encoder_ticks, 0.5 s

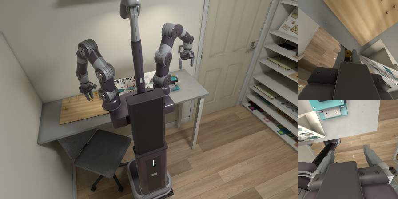R joints 59 5 10 111 0 53 -59, 229 -466 330, 0 -1 -100, 0 -100 1, 94. L joints 34 -7 33 123 0 30 1, 267 332 225, 0 0 -100, 57 -82 0, 24. Torso joints 901. Base. Camera -912 218 1094, 73 -22 -65, -34 -94 -5
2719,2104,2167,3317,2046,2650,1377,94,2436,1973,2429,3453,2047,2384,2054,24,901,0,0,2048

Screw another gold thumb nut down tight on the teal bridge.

2720,2104,2167,3316,2046,2650,1377,94,2436,1973,2429,3453,2047,2384,2054,0,901,-9,-91,2048
